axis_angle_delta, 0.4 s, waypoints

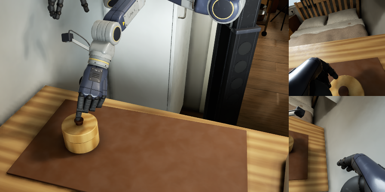R 556 9 310, 2 7 -100, 90 44 5, 96, tips 15 -12 123, 21 106 124, 4 106 125, -13 107 122, -28 104 102. L 582 331 136, 36 -8 -93, -20 -98 1, 32, tips 15 -14 124, 15 -79 126, 7 -43 74, -10 -40 66, -21 -39 59. Camera 583 1025 676, -22 -78 -59, -96 27 0

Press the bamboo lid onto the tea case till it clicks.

right position: -0.1 0.0 0.0; rotation: 0.17 -0.95 -0.26 0.1
left position: -6.1 -1.4 5.0; gripper: 3.2; thumb: 0.0 0.0 0.0; index: 0.0 0.0 -0.1; middle: 0.0 0.0 0.0; ring: 0.0 0.0 0.1; little: 0.1 0.0 0.0
